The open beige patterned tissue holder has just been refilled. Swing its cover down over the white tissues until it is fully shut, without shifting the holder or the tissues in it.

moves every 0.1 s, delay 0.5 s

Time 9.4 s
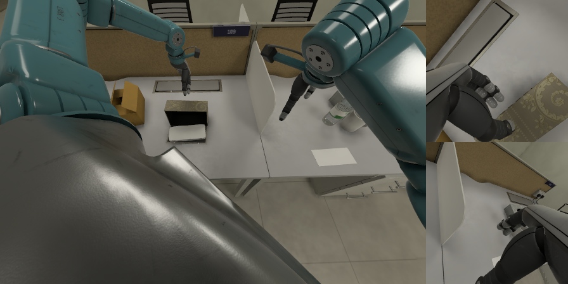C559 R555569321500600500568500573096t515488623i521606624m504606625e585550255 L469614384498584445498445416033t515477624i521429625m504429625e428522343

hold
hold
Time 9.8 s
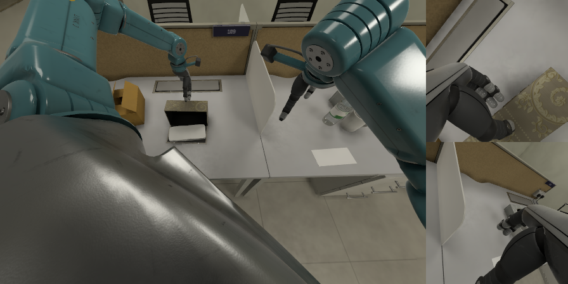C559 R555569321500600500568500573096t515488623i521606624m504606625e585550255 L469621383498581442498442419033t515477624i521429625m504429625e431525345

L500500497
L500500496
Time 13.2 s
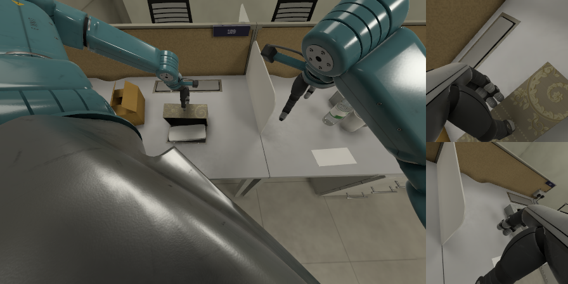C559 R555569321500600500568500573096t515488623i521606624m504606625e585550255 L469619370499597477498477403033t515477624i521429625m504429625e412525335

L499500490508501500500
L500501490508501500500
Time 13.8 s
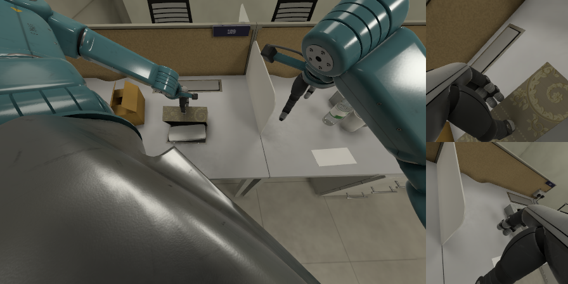C559 R555569321500600500568500573096t515488623i521606624m504606625e585550255 L469619365499600494498494400033t515477624i521429625m504429625e409527333

L500502491507500500500
L500502492506500500500
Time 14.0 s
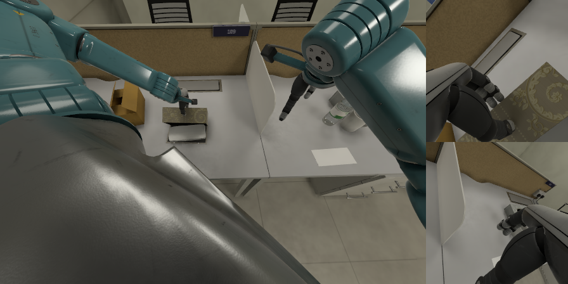C559 R555569321500600500568500573096t515488623i521606624m504606625e585550255 L469619363499600500497500400033t515477624i521429625m504429625e409528333

L499503493506500500500
L499502493506500500500
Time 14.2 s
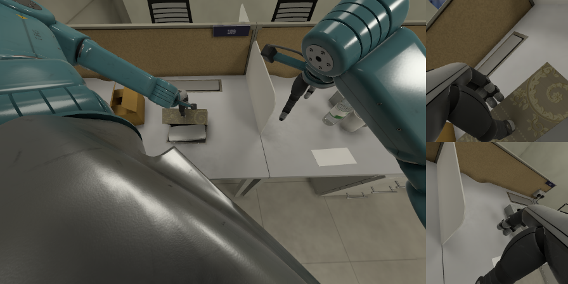C559 R555569321500600500568500573096t515488623i521606624m504606625e585550255 L469619361500600505497505400033t515477624i521429625m504429625e408530333

L499502494506500500500
L500502494505500500500
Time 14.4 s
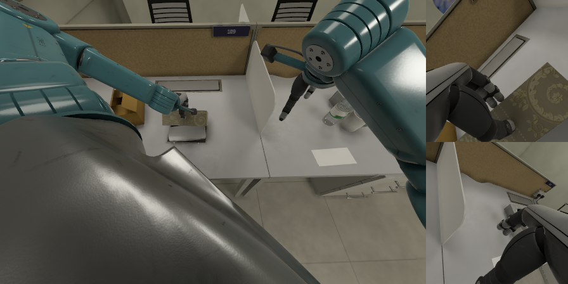C559 R555569321500600500568500573096t515488623i521606624m504606625e585550255 L469620360500599511497511401033t515477624i521429625m504429625e407533332

L500502494504500500500
L500501495504500500500
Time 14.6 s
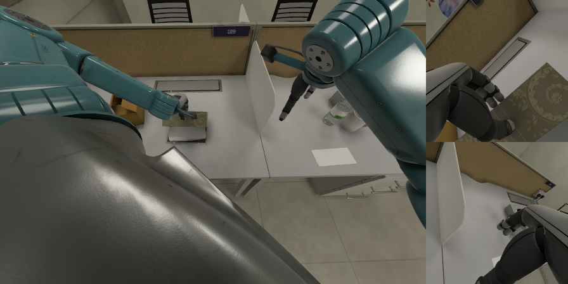C559 R555569321500600500568500573096t515488623i521606624m504606625e585550255 L469620358500599515497515401033t515477624i521429625m504429625e406537331

L500502496504500500500
L500502496504500500500
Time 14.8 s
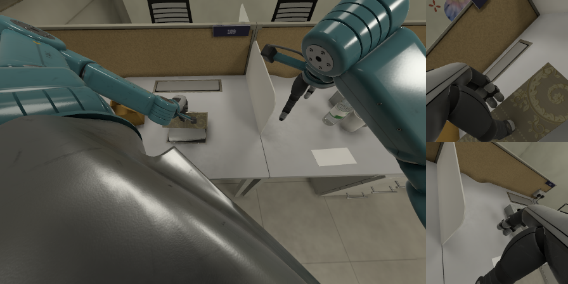C559 R555569321500600500568500573096t515488623i521606624m504606625e585550255 L469620357500598519497519402033t515477624i521429625m504429625e405541330

hold
hold
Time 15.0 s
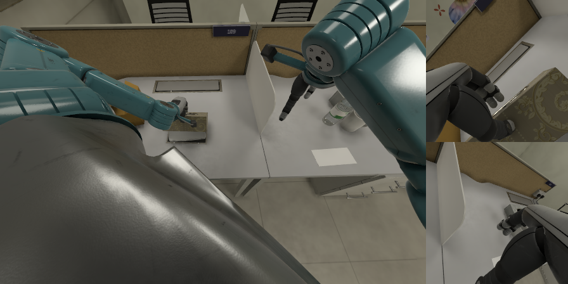C559 R555569321500600500568500573096t515488623i521606624m504606625e585550255 L469621356500597523497523403033t515477624i521429625m504429625e404544328

hold
L500501499
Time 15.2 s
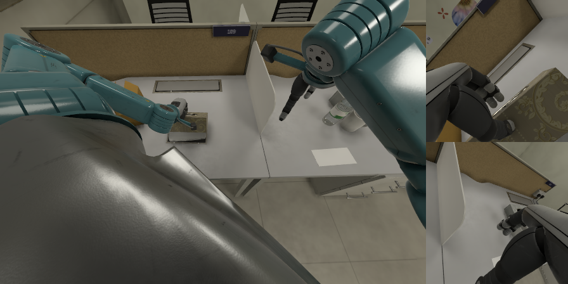C559 R555569321500600500568500573096t515488623i521606624m504606625e585550255 L469621355500597526497526403033t515477624i521429625m504429625e403547327

L500501499501500500500
L500501498
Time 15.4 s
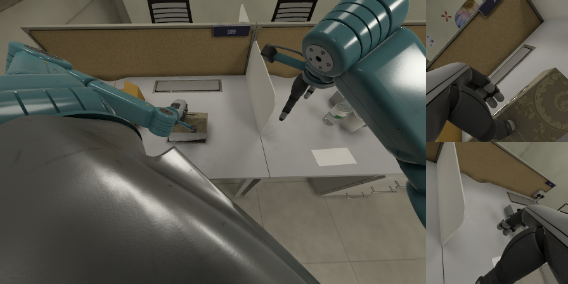C559 R555569321500600500568500573096t515488623i521606624m504606625e585550255 L469621354500596528497528404033t515477624i521429625m504429625e403550326

L500501498502500500500
L500501497t500499501
L500502496502500499500
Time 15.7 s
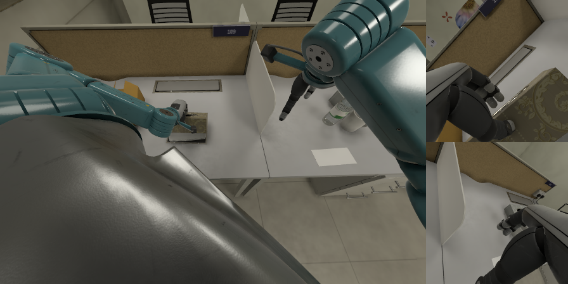C559 R555569321500600500568500573096t515488623i521606624m504606625e585550255 L469621354500596528497528404033t515477624i521429625m504429625e403550326

L500502496502500499500
L499503496503500500500t500499500
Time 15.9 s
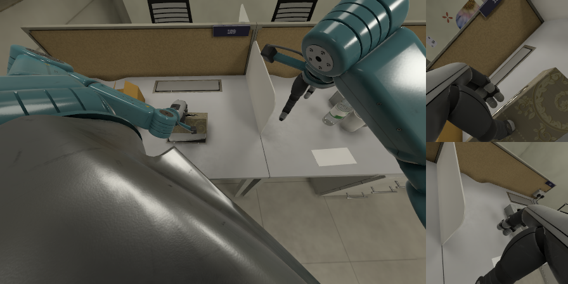C559 R555569321500600500568500573096t515488623i521606624m504606625e585550255 L469622354500596529497529404033t515477624i521429625m504429625e402551325

L499503496503500500500
L500504495503500500500
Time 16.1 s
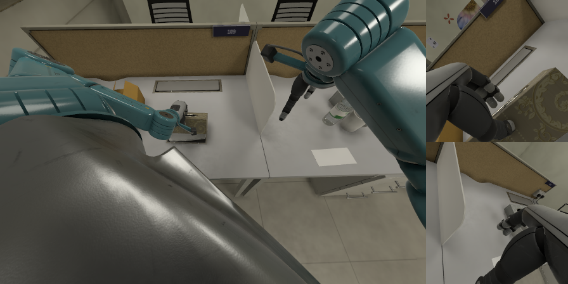C559 R555569321500600500568500573096t515488623i521606624m504606625e585550255 L469622353500595530497530405033t515477624i521429625m504429625e402552325

L500504495503500500500t500499499
L500504495503500500500
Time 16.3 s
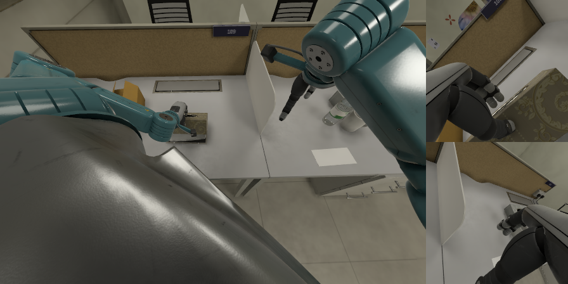C559 R555569321500600500568500573096t515488623i521606624m504606625e585550255 L469622352501595532497532405033t515477625i521429625m504429625e402553324

L500504495503500500500
L500504495504500500500
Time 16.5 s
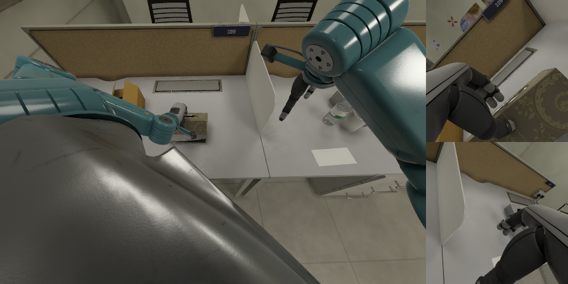C559 R555569321500600500568500573096t515488623i521606624m504606625e585550255 L468623351501594534497534406033t515477625i521429625m504429625e402555323

L500504495504500500500
L500505494503500500500t501500500
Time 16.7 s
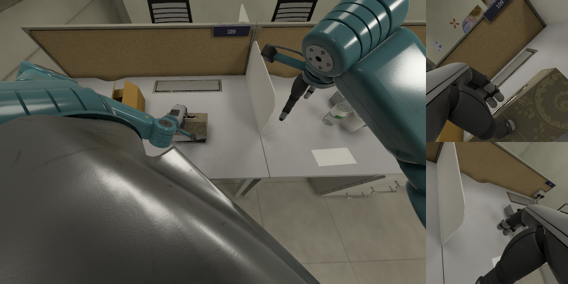C559 R555569321500600500568500573096t515488623i521606624m504606625e585550255 L469623350501593536497536407033t515477625i521429625m504429625e401557321

L500505494503500500500
L500505495504500500500
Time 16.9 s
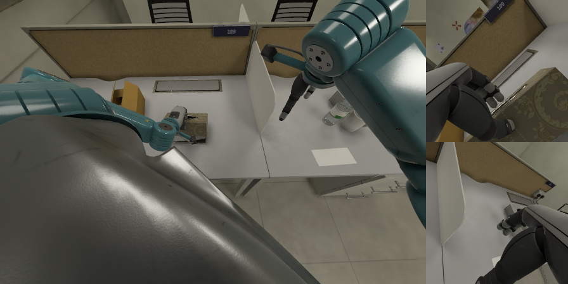C559 R555569321500600500568500573096t515488623i521606624m504606625e585550255 L469624349501593538497538407032t515477624i521429625m504429625e401560320

L500504496504500500500
L500504496504500500500
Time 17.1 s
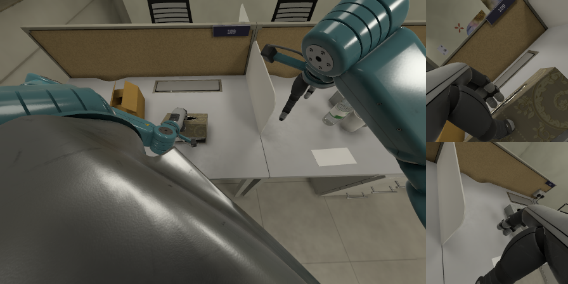C559 R555569321500600500568500573096t515488623i521606624m504606625e585550255 L468625348501591540497540409032t515477624i521429625m504429625e401562318

L500505495504500500500
L500505495504500499500
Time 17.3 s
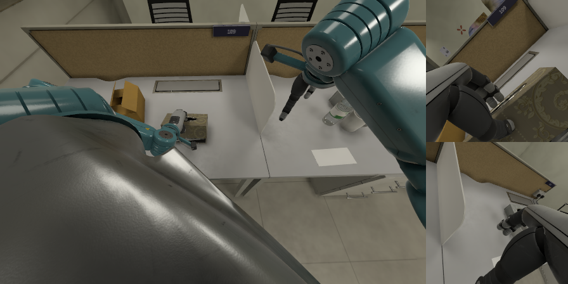C559 R555569321500600500568500573096t515488623i521606624m504606625e585550255 L468626347501591542497542409033t515477624i521429625m504429625e401565316

L500505495503500499500t499500500
L499505495503500500500
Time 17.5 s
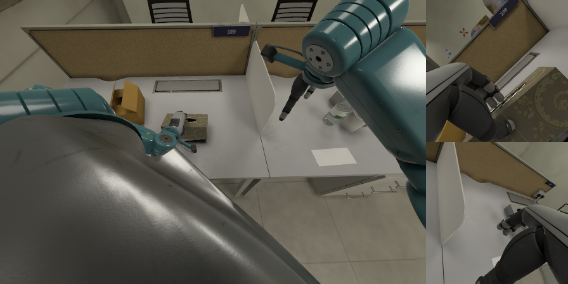C559 R555569321500600500568500573096t515488623i521606624m504606625e585550255 L468627346501589545497545411033t515477624i521429625m504429625e401567315

L499505496503500500500
L500504496503500500500
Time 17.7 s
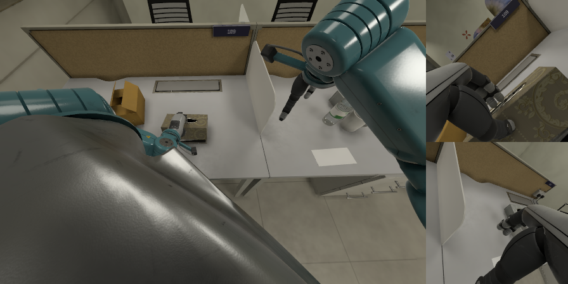C559 R555569321500600500568500573096t515488623i521606624m504606625e585550255 L468627345501588548497548412033t516477624i521429625m504429625e401569313

L500504496503500500500
L500505497503500500500
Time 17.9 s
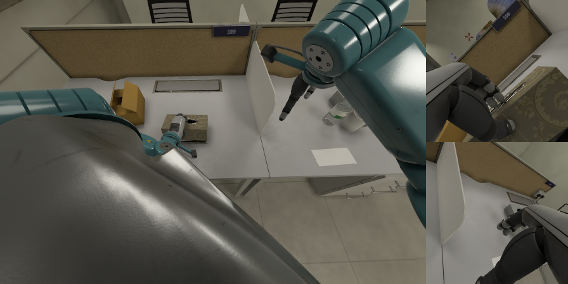C559 R555569321500600500568500573096t515488623i521606624m504606625e585550255 L468628344501587550498550414033t516477624i521429625m504429625e401571311

L500505498503500500500t500499500
L500504497503500500500
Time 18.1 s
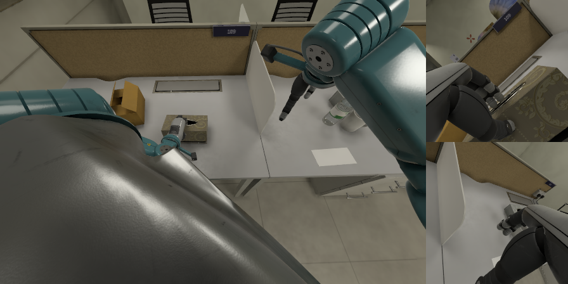C559 R555569321500600500568500573096t515488623i521606624m504606625e585550255 L468629343501585552498552415033t515478624i521429625m504429625e401573310

L500503498
L500502498502500500500
